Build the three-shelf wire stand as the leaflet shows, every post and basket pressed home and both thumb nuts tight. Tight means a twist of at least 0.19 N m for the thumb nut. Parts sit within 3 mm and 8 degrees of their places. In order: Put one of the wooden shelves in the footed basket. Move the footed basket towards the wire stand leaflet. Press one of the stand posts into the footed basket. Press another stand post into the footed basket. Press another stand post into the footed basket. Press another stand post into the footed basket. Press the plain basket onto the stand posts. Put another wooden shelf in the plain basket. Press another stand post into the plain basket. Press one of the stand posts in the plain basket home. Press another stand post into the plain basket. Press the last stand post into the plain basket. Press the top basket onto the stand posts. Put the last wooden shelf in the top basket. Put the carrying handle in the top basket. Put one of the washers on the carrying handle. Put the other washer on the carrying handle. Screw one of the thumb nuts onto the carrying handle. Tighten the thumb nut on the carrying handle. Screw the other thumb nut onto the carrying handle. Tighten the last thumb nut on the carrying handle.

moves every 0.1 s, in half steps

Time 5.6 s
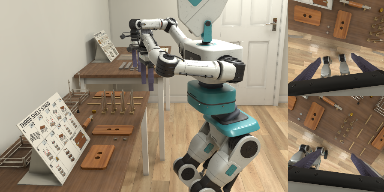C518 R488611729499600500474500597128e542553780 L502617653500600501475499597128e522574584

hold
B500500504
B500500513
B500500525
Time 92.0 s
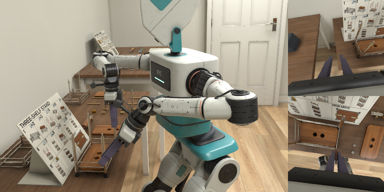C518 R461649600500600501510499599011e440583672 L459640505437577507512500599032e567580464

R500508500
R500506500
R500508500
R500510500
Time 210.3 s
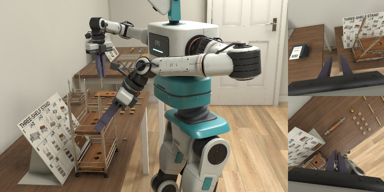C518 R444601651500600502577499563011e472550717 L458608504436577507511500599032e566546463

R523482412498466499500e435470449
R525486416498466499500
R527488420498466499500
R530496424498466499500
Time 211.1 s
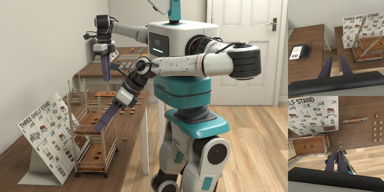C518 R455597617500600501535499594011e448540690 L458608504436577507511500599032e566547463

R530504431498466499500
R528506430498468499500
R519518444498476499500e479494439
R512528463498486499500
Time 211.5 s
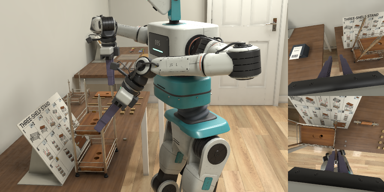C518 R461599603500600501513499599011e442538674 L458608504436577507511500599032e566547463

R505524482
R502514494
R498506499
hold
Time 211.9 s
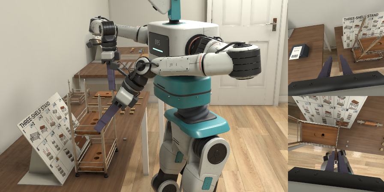C518 R461603600500600501511499599011e441540672 L458608504436577507511500599032e566547463

R500500500
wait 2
R500500500
R500502500
R498504499
R497508501
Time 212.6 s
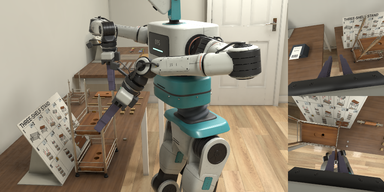C518 R461604600500600501511500599011e441540672 L458608504436577507511500599032e566547463

R497510501
R500510500
R500510500
R500512500
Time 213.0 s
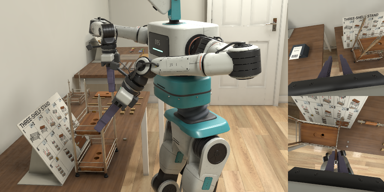C518 R461606600500600500511500599011e441541672 L458608504436577507511500599032e566547463

R499512502
R502510501
R502508501
hold
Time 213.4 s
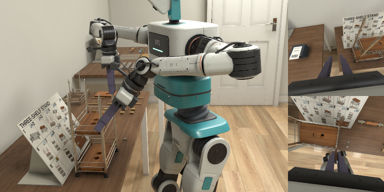C518 R461608600499600500511500599011e440542672 L458608504436577507511500599032e566547463

R502502501
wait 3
R500502500
R500504500
hold
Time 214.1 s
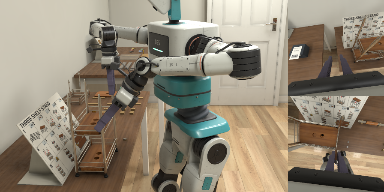C518 R461609601500600500511500599011e440543673 L458608504436577507511500599032e566547463

R502504501
hold
R500504500
R500504500
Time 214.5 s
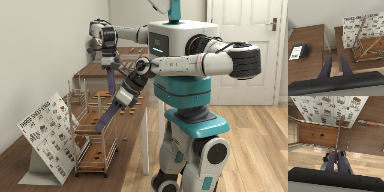C518 R461609600500600500511500599011e440543673 L458608504436577507511500599032e566547463

hold
R503506499
R501508498
R500510500
hold
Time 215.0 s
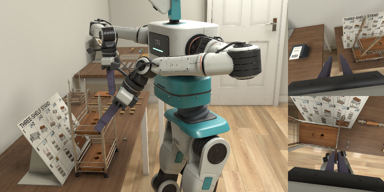C518 R461609600499600501511499599011e440543672 L459608504436577507511500599032e566546463

R501512498
R501514498
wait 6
R500508500
R500504500500498500519
hold
hold
hold
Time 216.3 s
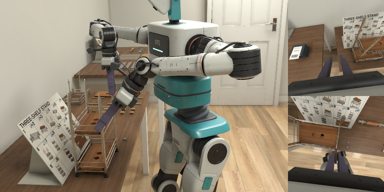C518 R461609600499600500510500599012e440543672 L458608504436577507511500599032e566547463

hold
R500500500
hold
hold
hold
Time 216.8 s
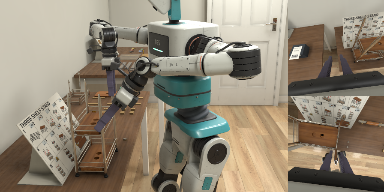C518 R461610600499600501510499599030e440543672 L458608504436577507511500599032e566547463

R498486499
R499470497
R501446498
R500428500
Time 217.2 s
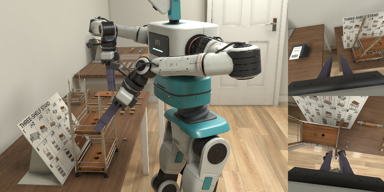C518 R461601600499600500510500599030e441540672 L458608504436577507511500599032e566547463

R499416497
R499418502501502498500e513456499
R488438526501514498500
R476466553500524500500
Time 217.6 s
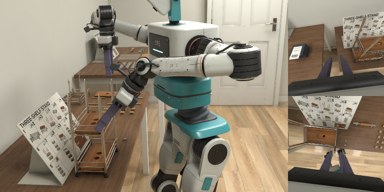C518 R459586604500600501517499599030e443532674 L459608503436577507511500599032e566547463

R465496570500530500500
R461518577500534500500
R460526581502536501500
R459526583502536501500
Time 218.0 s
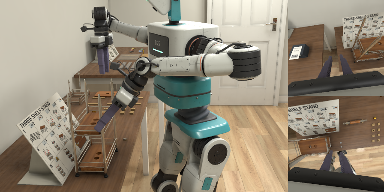C518 R451589621500600500541500591030e450538691 L458608504436577507511500599032e566547463

R461526584501534498500e547528575
R463524583501534498500
R466520583502536501500
R471518583502536501500
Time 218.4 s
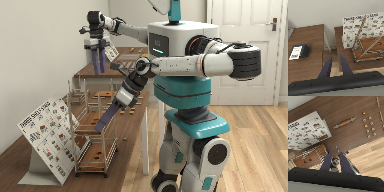C518 R443594639501600500564499577030e461544707 L458608504436577507511500599032e566547463

R476518582502534501500
R479516581502534501500
R482516584502536501500
R484516585502536501500
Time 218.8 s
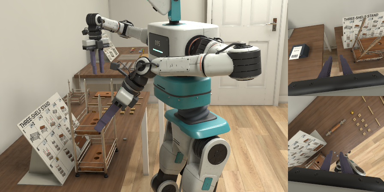C518 R439598657501600500582499557030e473550718 L458608504436577507511500599032e566547463

R488514585502534501500
R493512586500534500500
R496510588500534500500
R500510590502536501500
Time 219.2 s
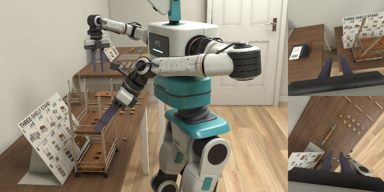C518 R438600676501600500594500534030e487555725 L458608504436577507511500599032e566547463

R504508595502536501500
R510508596503534499500e561524515
R513506598501534498500
R514504597500534500500e560500510
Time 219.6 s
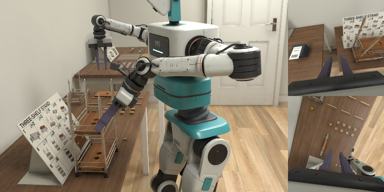C518 R440602697501600499600499508030e501559729 L458608504436577507511500599032e566548463

R515504595502536501500e563478509
R516506593502536501500e559466504
R515506592503534499500e551460502 Le500500500
R513506591502534501500
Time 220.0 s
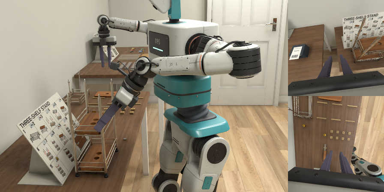C518 R443603717501600500598499481030e514552730 L459608504436577507511500599032e566546463

R512504593502536501500
R511498595502536501500
R514502590501534498500
R513504580500530500500
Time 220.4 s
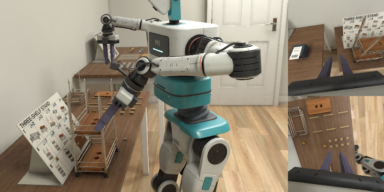C518 R446603737501600499590499456030e518550730 L458608504436577507511500599032e566547463

R512502560502522501500
R509500539503514499500
R503500518503508499500
hold
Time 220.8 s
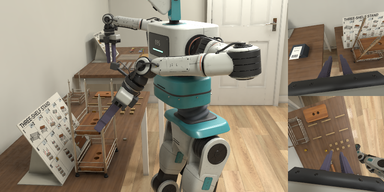C518 R447604744501600500585499448030e519550730 L458608504436577507511500599032e566547463

hold
hold
hold
B500500504
B500500512
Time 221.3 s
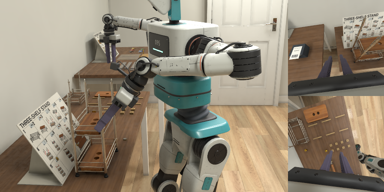C518 R447604744501600500586499448030e519550729 L459608503436577507511500599032e567547463

B500500521
R498500499 L501500498 B500500529
R498500499 B500500536
B500500544
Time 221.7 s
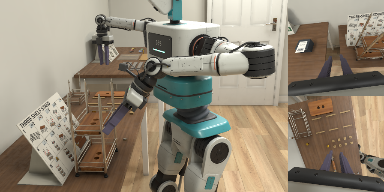C518 R435604735501600500590499456030e508550727 L467608496436577502502500600032e578547465

B500500551
R499500497 L501500498 B500500557
B500500563
R498500499500498500500 B500500569
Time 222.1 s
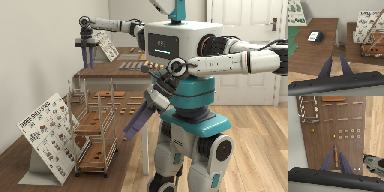C518 R414604713501600500596499471030e487550718 L486608484437577491485500599032e601547472

B500500573
B500500576
B500500579
B500500582
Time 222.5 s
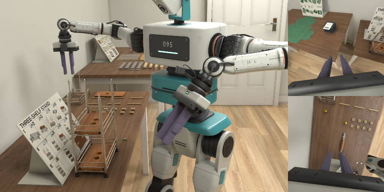C518 R392604679501600501600499495030e462550701 L515608473440577476463500593032e629547488

B500500583
B500500582
L502500501 B500500581
B500500580
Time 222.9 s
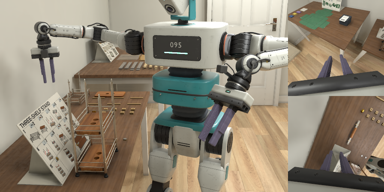C518 R377604638501600501598499520030e440550676 L548608468448577462441500581032e655547512

L500500500 B500500578
B500500575
B500500570
B500500565
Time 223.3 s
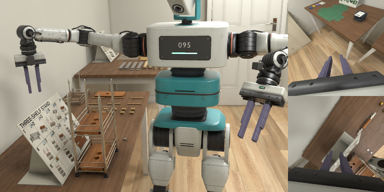C518 R373604598501600501591499542030e425550649 L578608472458577452424500565032e672547538

B500500560
B500500554
B500500547
R499500502 L498500499 B500500539
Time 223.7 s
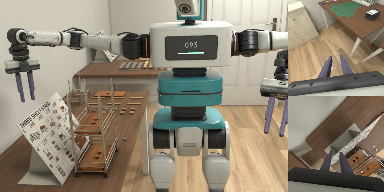C518 R376604569500600501583499556030e419550628 L599608479466577445415500552032e681547560

B500500532
R499500502 B500500524
B500500515
R501500503 L498500499 B500500507
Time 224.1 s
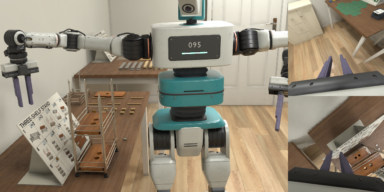C518 R379604556500600501578499562030e417550619 L608608483471577443411500545032e683547570

B496500502
R499500502498502499500 B486500500
B474500499
B463500500
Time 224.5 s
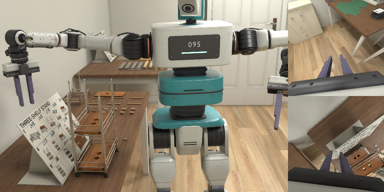C518 R378604562501600501579499562030e417550624 L608608488471577443411500545032e683547575

L500498504 B454500500
B447500500
B441500500
B436500501
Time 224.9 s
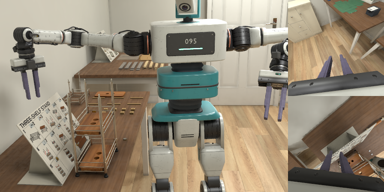C518 R378604584501600501579499562030e417550647 L607608510471577443411500545032e683547598

B434500500
B435500500
B437500500
B441500500
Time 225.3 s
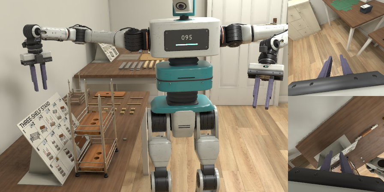C518 R378604613501600500579499562030e416550675 L607608539471577443411500545032e682547626

B447500500
B455500500
B465500500
B475500500
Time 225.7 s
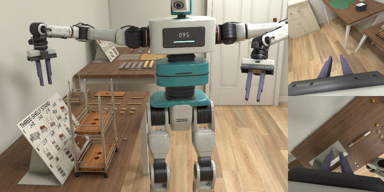C518 R377604633501600500579500562030e416550696 L606607560471577443411500545032e682547647

B486500500
B496500498
B501500489
B501500477
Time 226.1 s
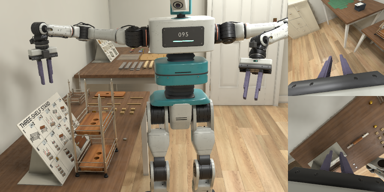C518 R377604638500600500579499561030e416550700 L605608562470577443411500546032e682547648

B500500463
R500500504 L497498501 B499500452
R500500504 B499500442
L498500499 B499500435
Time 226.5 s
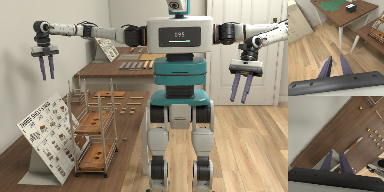C518 R372604663501600500587499549030e420550719 L588608555463577448418500558032e676547630

B500500429
B500500426
B500500425
L499500502 B500500426
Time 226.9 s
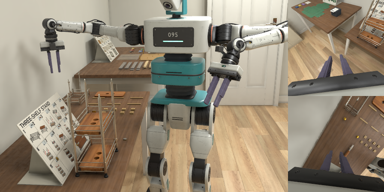C518 R373604702501600500596499529030e432550746 L559608549452577457433500574032e661547602

B500500430
L500500500 B500500437
B500500446
B500500455
